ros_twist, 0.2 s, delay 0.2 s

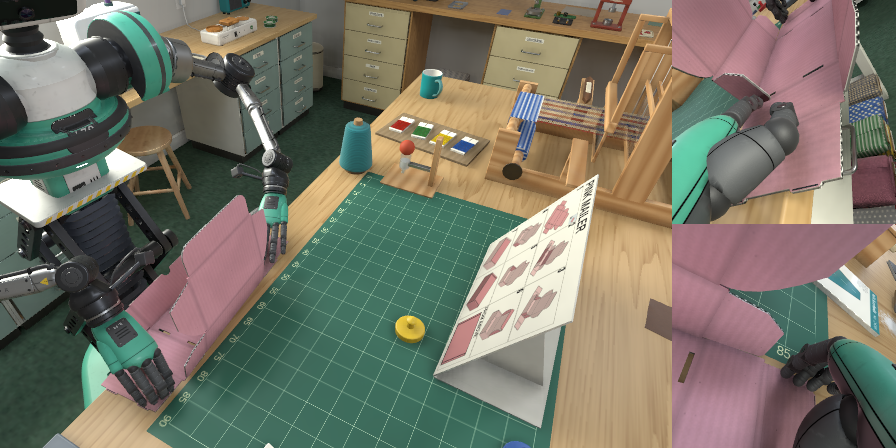R 453 -209 896, 0 0 -100, 99 -15 0, 71, tips 9 7 124, 21 93 126, 4 93 124, -12 95 121, -28 96 106. L 386 195 854, 13 -23 -97, -47 85 -26, 45, tips 53 -88 74, 25 -144 97, 5 -154 102, -18 -145 98, -40 -122 86. Base. Camera 949 -414 1615, -39 66 -64, 85 53 3

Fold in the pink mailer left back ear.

right_twist: {linear: {x: 0.000, y: 0.000, z: 0.000}, angular: {x: 0.00, y: 0.00, z: 0.00}}
right_gripper: {position: 0.078}
right_thumb: {thumb_x: 0.000, thumb_y: 0.000, thumb_z: 0.000}
right_index: {index_x: 0.000, index_y: 0.000, index_z: 0.000}
right_middle: {middle_x: 0.000, middle_y: 0.000, middle_z: 0.000}
right_ring: {ring_x: 0.000, ring_y: 0.000, ring_z: 0.000}
right_little: {little_x: 0.000, little_y: 0.000, little_z: 0.000}
left_twist: {linear: {x: -0.017, y: -0.073, z: -0.001}, angular: {x: 0.00, y: 0.00, z: 0.00}}
left_gripper: {position: 0.046}
left_thumb: {thumb_x: 0.000, thumb_y: 0.000, thumb_z: 0.000}
left_index: {index_x: 0.000, index_y: 0.000, index_z: 0.000}
left_middle: {middle_x: 0.000, middle_y: 0.000, middle_z: 0.000}
left_ring: {ring_x: 0.000, ring_y: 0.000, ring_z: 0.000}
left_little: {little_x: 0.000, little_y: 0.000, little_z: 0.000}
cmd_vel: {linear: {x: 0.000, y: 0.000}, angular: {z: 0.00}}
